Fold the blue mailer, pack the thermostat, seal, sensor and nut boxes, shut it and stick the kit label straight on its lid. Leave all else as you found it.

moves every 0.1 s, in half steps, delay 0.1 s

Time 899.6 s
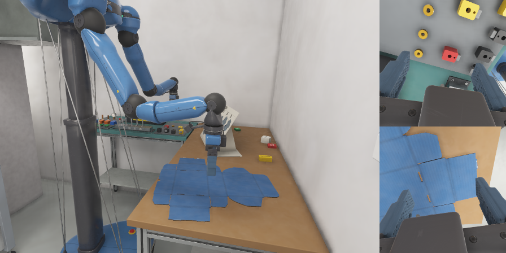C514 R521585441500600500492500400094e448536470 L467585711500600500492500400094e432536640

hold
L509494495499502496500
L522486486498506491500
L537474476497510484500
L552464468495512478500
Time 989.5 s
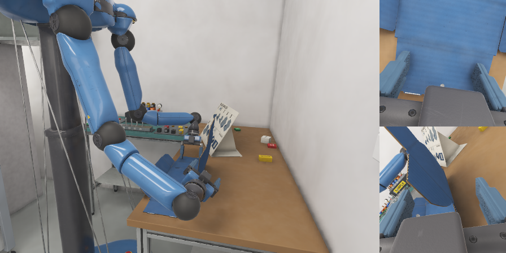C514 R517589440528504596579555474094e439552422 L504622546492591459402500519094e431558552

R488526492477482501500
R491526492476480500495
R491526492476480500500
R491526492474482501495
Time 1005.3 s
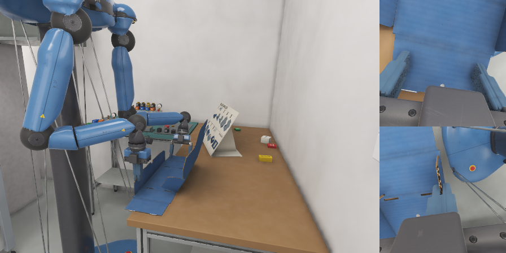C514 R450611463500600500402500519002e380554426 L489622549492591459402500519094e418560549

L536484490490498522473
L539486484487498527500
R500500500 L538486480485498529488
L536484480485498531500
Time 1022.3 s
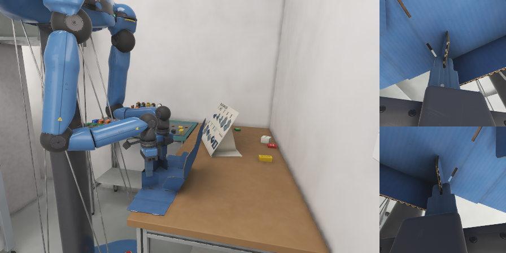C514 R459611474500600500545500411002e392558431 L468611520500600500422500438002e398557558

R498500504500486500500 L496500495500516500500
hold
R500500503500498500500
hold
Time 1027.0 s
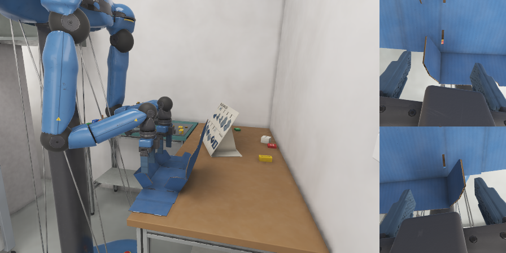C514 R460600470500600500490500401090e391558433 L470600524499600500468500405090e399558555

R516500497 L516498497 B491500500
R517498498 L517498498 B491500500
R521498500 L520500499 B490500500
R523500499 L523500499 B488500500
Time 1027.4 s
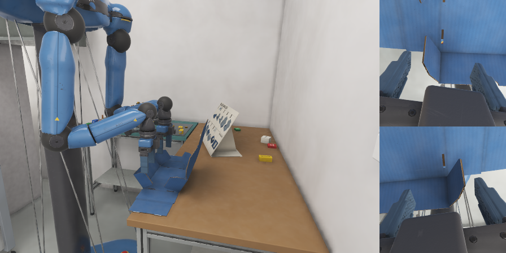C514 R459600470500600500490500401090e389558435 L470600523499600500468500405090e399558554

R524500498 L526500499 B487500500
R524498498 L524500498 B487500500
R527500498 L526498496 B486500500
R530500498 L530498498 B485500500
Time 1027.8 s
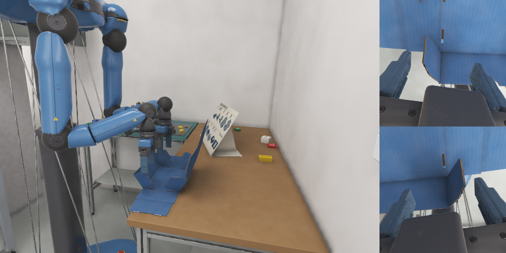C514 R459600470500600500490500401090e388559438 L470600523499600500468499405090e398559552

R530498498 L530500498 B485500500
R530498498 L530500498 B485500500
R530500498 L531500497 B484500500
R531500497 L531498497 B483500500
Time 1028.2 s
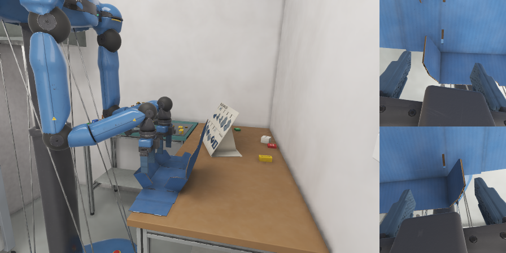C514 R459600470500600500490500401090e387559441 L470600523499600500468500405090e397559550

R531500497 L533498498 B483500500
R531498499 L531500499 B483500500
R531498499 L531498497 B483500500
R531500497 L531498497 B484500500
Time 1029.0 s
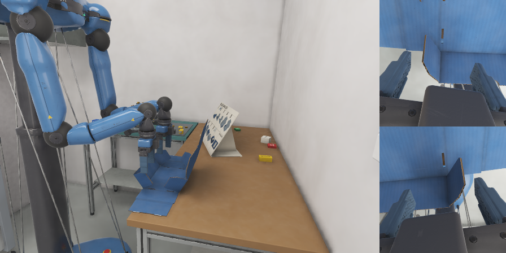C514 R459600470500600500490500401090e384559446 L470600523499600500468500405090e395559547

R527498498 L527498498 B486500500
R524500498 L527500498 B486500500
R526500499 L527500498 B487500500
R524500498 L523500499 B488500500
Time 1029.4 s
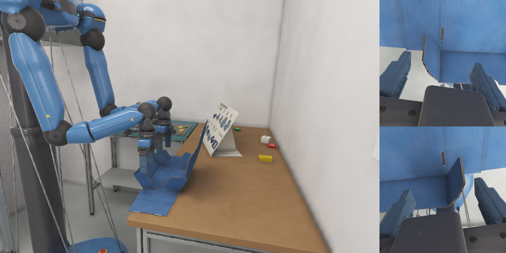C514 R458600470500600500490500401090e384558448 L469600523499600500468500405090e395558546

R523498499 L521500497 B489500500
R520500499 L520500499 B489500500
R518498500 L518498500 B490500500
R516498500 L517498498 B491500500
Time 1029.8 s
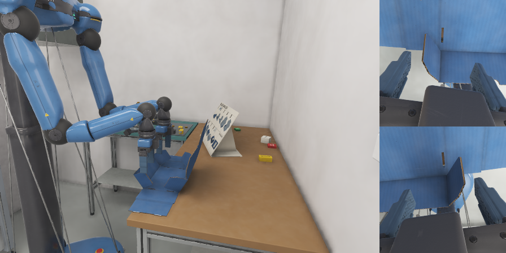C514 R458600470500600500490500401090e383557449 L469600524499600500468500405090e394557545

R514500498 L514500498 B493500500
R511500498 L510500499 B494500500
R510500499 L510500499 B495500500
R507500499 L508500501 B496500500
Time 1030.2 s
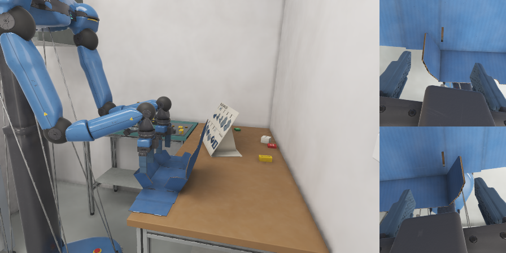C514 R458600470500600500490500401090e382557450 L469600524499600500468500405090e394556545

R504500499
R503500500 L502500499
L502500499
hold
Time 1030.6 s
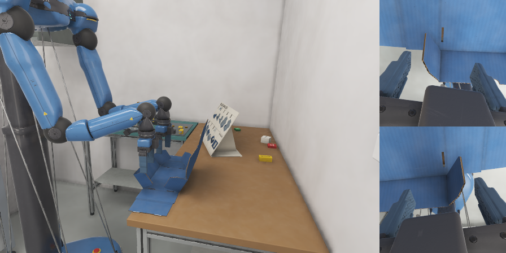C514 R458600470500600500490500401090e382556450 L469600524500600500468500405090e394556545

hold
hold
R499498498502500499496 L499498498500502500503
R497498490506502498500 L502500493499506498500
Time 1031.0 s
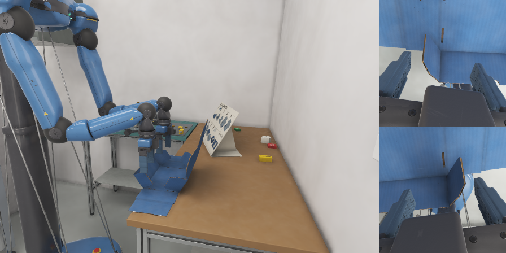C514 R459600470500600500490500401090e382556450 L469600524499600500468500405090e394556545

R493498480512504495487 L505500485495512497496
R491494468519506489500 L508498475492522497500
R490492461525508486483 L508496469490528495491
R488492458525508486500 L509496468491528492500
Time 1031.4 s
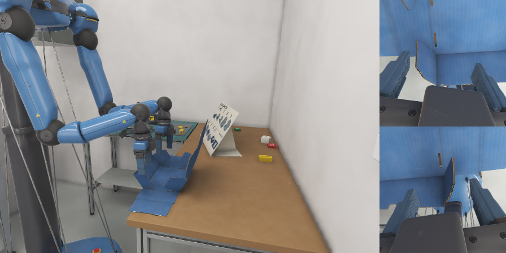C514 R457599465506599512487513402071e377558448 L471600519501600495456496410093e394555545

R488492458527508485492 L511496470491530492488
R489492459527508485500 L511496470489530494500
R490496461527508485494 L512496468489530494500
R491506465527508485500 L512498468489530494500
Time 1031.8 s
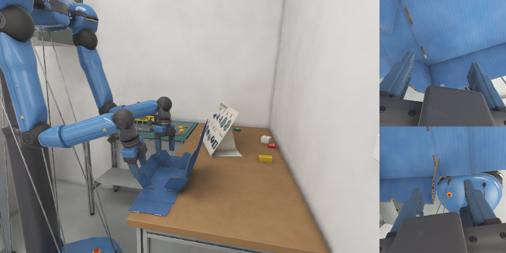C514 R454597456518593531484534407056e367559444 L473599512505599487437493423081e395555544

R491516471527508485494 L511500467489530494496
R488518476527508485500 L509502468489528494500
R487516479524508485494 L508504469489528494497
R489518478524508485500 L508506469489530494500
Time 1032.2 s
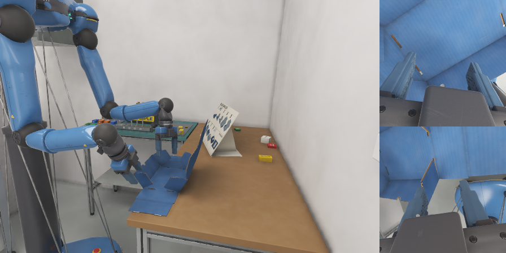C514 R452600449531582548484555418044e359559445 L475600505505597478421491440074e397554543

R490518477527508485494 L508508469489530494500
R489518475527508485500 L508508469489530494500
R489518472525510483496 L505510469489530494496
R488518476524510485500 L505508469489528494500
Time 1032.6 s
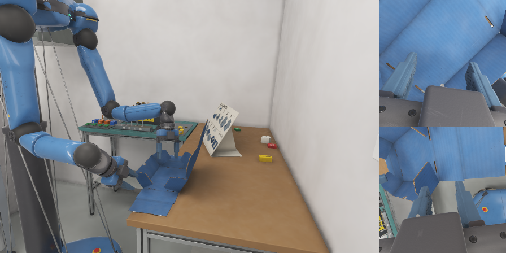C514 R450604444544566561486572431033e355559447 L477602498503595469408491461070e399554542

R487518482525510486500 L508506469489528494500
R487520488526512488500 L505512472489530494500
R486522493525514489500 L501520473489530494500
R486524496525516489500 L499524474489530494500
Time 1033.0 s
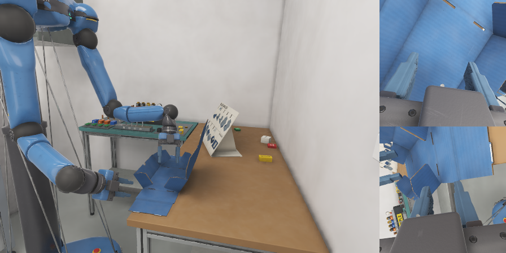C514 R447609440556548568489585448033e354559449 L478605492500592461402493484070e402552541

R485524495524516488497 L499524474489530494500
R485524495524514488507 L498522476489528494500
R485522495525514489500 L499522477489528494500
R488522495525516489500 L499530474490524495500
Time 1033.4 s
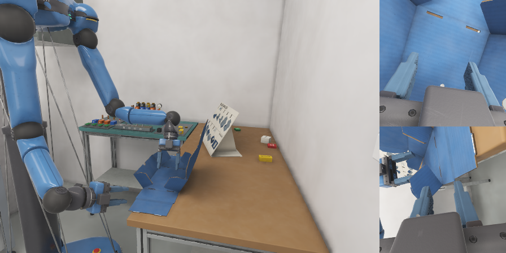C514 R444614439567529568493594466033e354559450 L478610486494589454400497507070e405551539

R492524497523518490500 L498538473493518495500
R496522501522520492500 L498542473497510497500
R498520504520522493500 L498542476
R500520503522522495500 L497528484
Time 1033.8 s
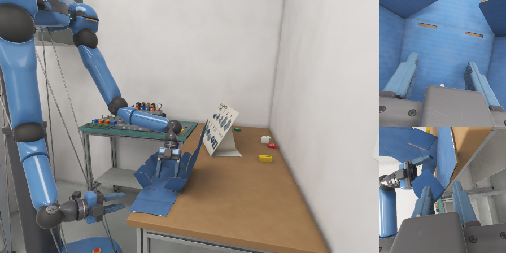C514 R442619439578512561497599485030e356559448 L477619480491587451402500519070e410548537

R500520503519522494500 L498516494
R498516501515518495500 L500508497
R498510501511512498500 L499506498
R500504500507506499500
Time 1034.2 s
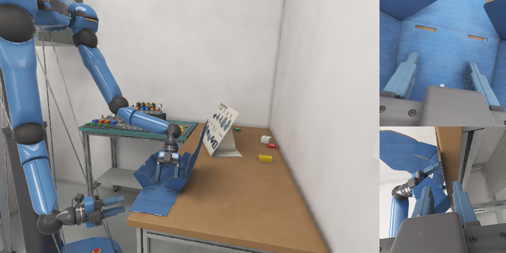C514 R442623439587501550499600498030e357559447 L477622478491587451402500518070e411547535

R500502500
hold
hold
L496508501
L493508501
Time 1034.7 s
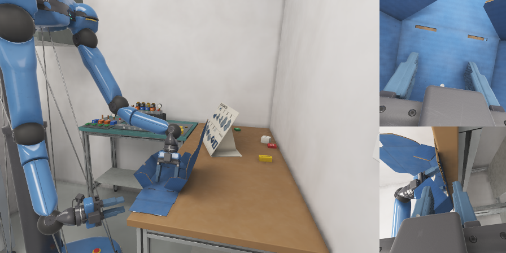C514 R442623439588500548500600500030e358559446 L477622478491587451402500518070e411547535

L486508502
L480510501
L480510501
L483512502
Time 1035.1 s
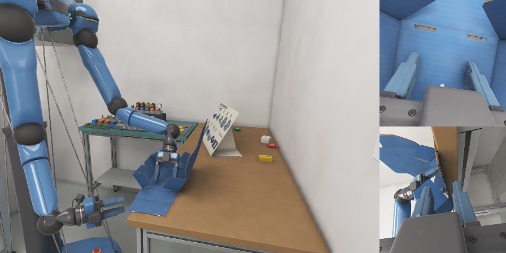C514 R442623439588500548500600500030e358559446 L475622478491587451402500518070e409548536

L489512502
hold
hold
R507500502500504500503
R514500504500506500496 L491510502500500500500
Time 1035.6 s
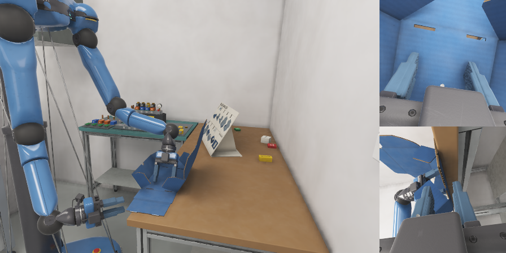C514 R442623439587500548500600500030e358559446 L474622479491587451402500518069e408549536

R522500507500510500500
R528498508499512498494
R528498511499510498504
R528498511500504500490
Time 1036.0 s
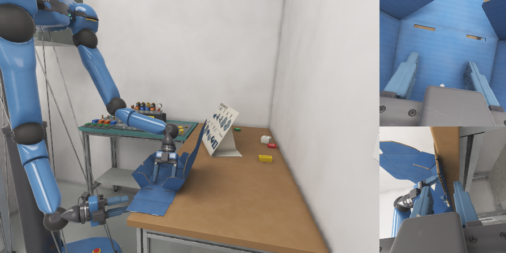C514 R446623441591500542500600500033e356559447 L474622479491586451402500518070e408549536

R522498510
R515500505
R508500503
R503500500
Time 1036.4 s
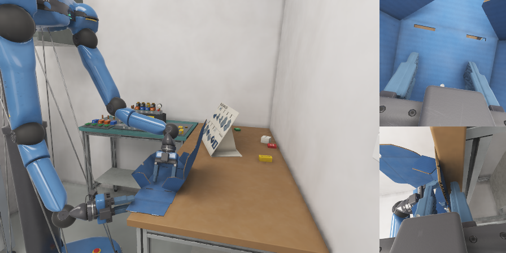C514 R451623443591500541500600500023e357559446 L474622479491586451402500518070e408549536

hold
R500500500500502500476
hold
hold
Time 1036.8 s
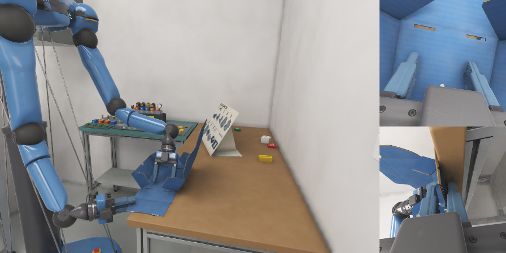C514 R452623443592500540500600500010e357559446 L474622479491586451402500518070e408549536

hold
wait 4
R502498499
hold
hold
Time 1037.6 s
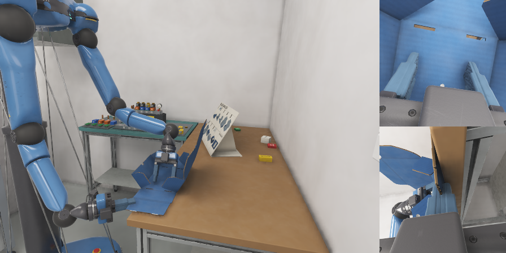C514 R452623443592500540500600500002e357559446 L474622479491586451402500518070e408549536

hold
R503496500493498501500
R503492500486498502500
R503488500481498503500
R503482500480500504500
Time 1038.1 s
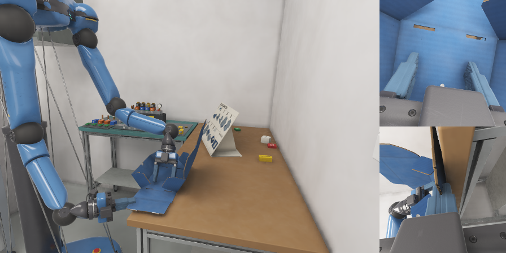C514 R452622443591503541499600494002e355559448 L474622479491587451402500518070e408549536

R501478502477500504500
R503478503474500504500
R502478506474500504500
R502478509474500504500
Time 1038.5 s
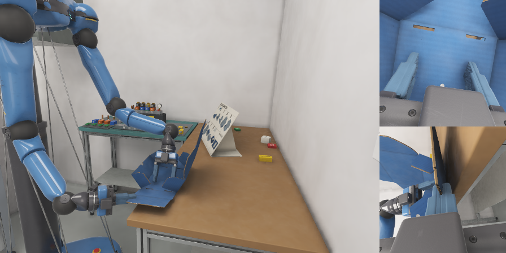C514 R452618443591514539496597476002e347558452 L474622479491586451402500518070e408549536

R501478510474500504500
R501478510474500504500
R502480511476500502500
R503482510479500503500
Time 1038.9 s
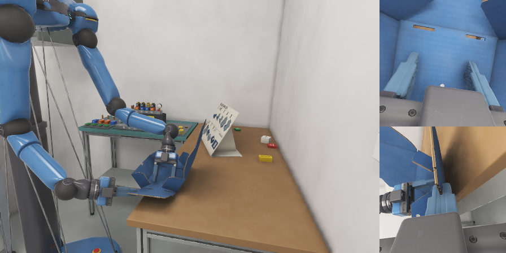C514 R452613445590525535492590457002e339556455 L474622479491587451402500518070e408549536

R503484510481500503500
R505486509483500502500
R505492506490500501500
R504496502
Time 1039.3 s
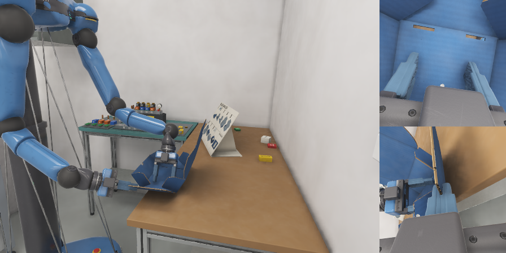C514 R453609447590532531490582443002e333555455 L474622479491587451402500518070e408549536

hold
hold
R503498503493500501500
R504498505484500503500
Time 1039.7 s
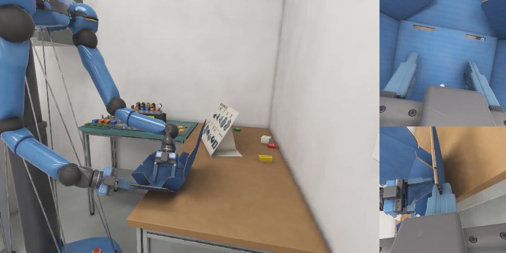C514 R453609447589533530490581442002e333555455 L474622479491587451402500518070e408549536

R504498505480500504500
R504498505476500505500
R504498505473500505500
R502498506470500505500
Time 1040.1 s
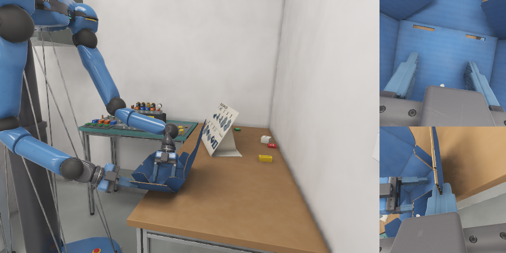C514 R453608448588540524487571431002e330554453 L474622479491587451402500518070e408549536

R502498506468500506500
R502500506468500506500
R502500506470498505500
R502500506473498505500
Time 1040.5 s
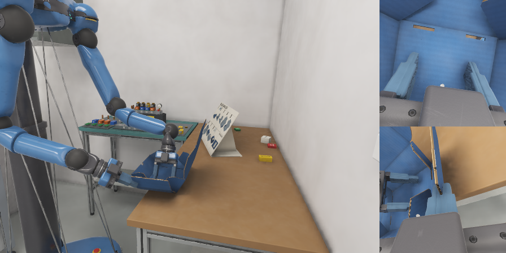C514 R453607449587548514485552416002e327553448 L474622479491587451402500518070e408549536

R501502507471500506500
R502502509468500506500
R502504509468500506500
R501504507471500506500
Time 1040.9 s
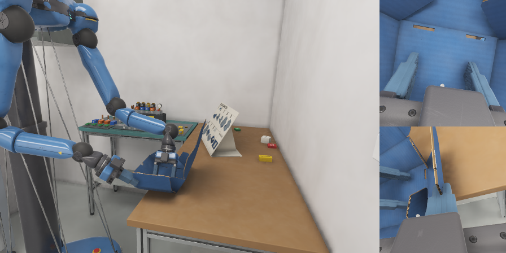C514 R453606450585553503484531406002e327553442 L474622479491587451402500518070e408549536

R501504507471500506500
R502504506471500506500
R502504506476498505500
R503504503480498504500
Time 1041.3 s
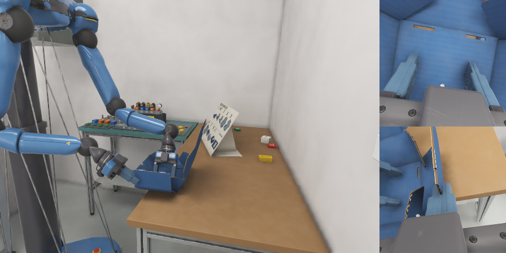C514 R453606451583555490482509402002e330554437 L474622479491587451402500518070e408549536

R503506500487500503500
hold
R503504500
hold
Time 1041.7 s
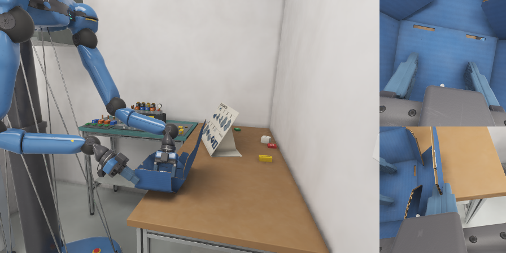C514 R453606452582556485483499402002e332555435 L474622479491587451402500518070e408549536

hold
R501502502493500501500
R503502503483500504500
R503504503476500505500
R501504504471500506500
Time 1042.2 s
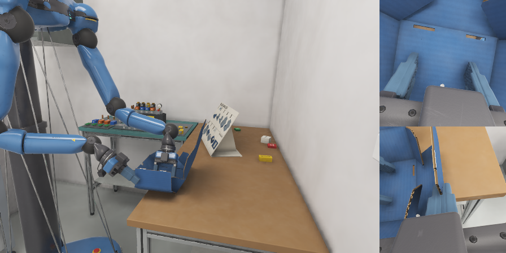C514 R453606452581555482483493402002e333555434 L474622479491586451402500518070e408549536

R502502506468500506500
R504500505468500506500
R504498505473500505500
R502496506478500505500
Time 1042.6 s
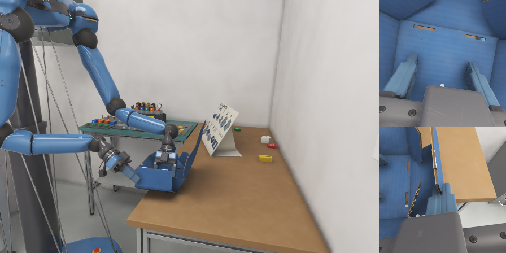C514 R454606453579553469483470406002e339557433 L474622479491586451402500518070e408549536

R502492509484500503500
R503490510491500502500
R503488513496500501500
R503488516
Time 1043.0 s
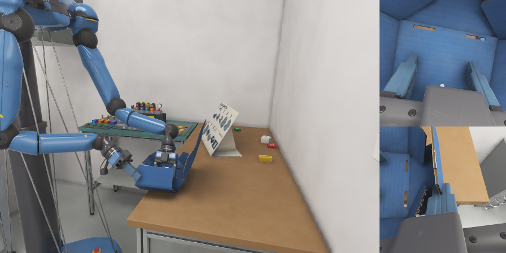C514 R454605456578551463484459410002e343557434 L474622479491586450402500518070e408549536

R503488516
R503490519
R504490520
R507490520
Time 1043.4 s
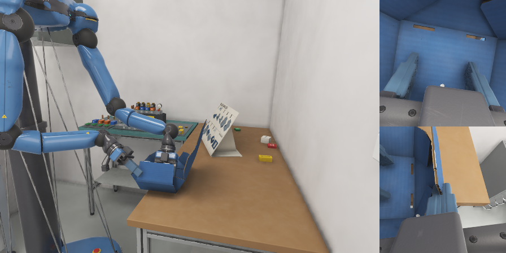C514 R455602459578550462484458411002e346558435 L474622479491586451402500518070e408549536

R507492520
R507492523
R507494523
R507496518
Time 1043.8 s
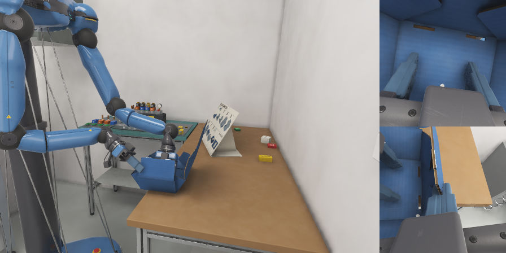C514 R455600464578550462484458411002e349558436 L474622479491587451402500518070e408549536

R506500516
R506500516
R507502515
R508504512
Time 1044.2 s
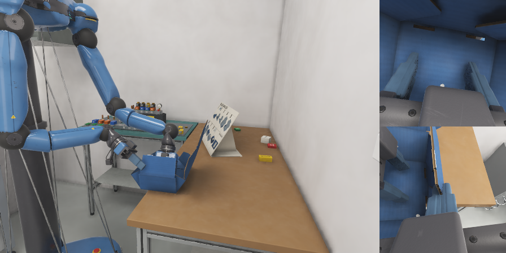C514 R456599467578550462484458411002e351559437 L474622479491587451402500518070e408549536

R507504508
hold
hold
L500494506
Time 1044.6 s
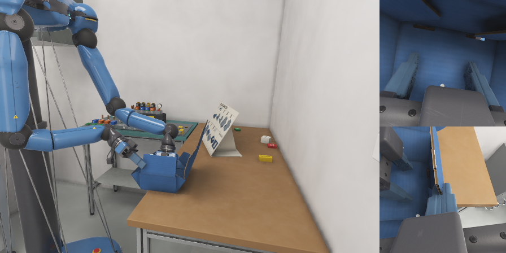C514 R456599469578550462484458411002e352559438 L474622479491586451402500518070e408549536

L500476513503500500503
L505456527506500498500
L505446543512500495507
L503442550516498494500
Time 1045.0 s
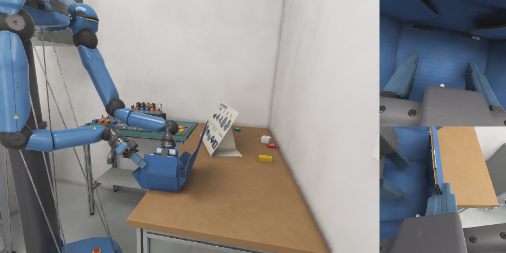C514 R457599469578550462484458411002e352559438 L474617482492588453402500518073e405550538

L502446554519498494505
L504452560522500495500
L508456564523500493505
L503458568523498493500
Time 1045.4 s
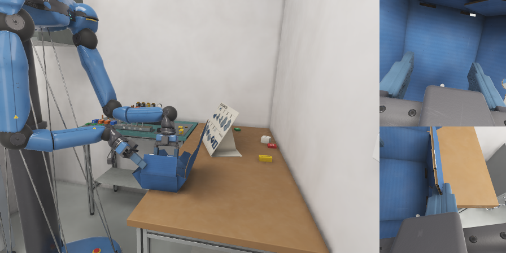C514 R457599469578550462484458411002e352559438 L475605494497594465402503518082e401552541

L499462572525498492506
L499466575528500492500
L501472578526500493500
L505486580522498495500
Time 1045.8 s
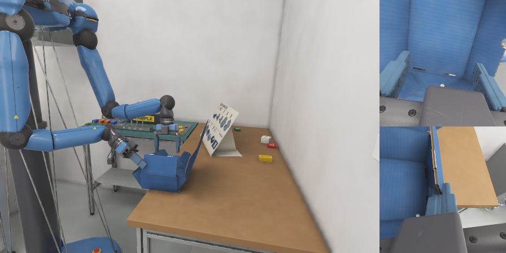C514 R457599469578550462484458411002e352559438 L475596509503598483402506517093e398554543

L507500576519498494500
L505504561515500495500
L504504544509500498500
L502502524504500499500
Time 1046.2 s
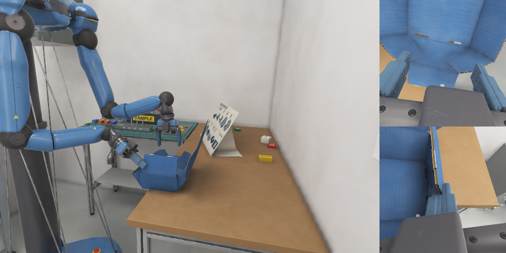C514 R457599469578550462484458411002e352559438 L476594525508600496402508518093e396555545

hold
hold
hold
L504512505
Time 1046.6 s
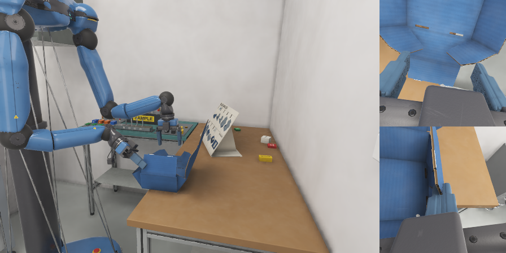C514 R457599469578550462484458411002e352559438 L477595528508600498402508518093e396555546

L508522509
L509526511
L509524511
L507520508
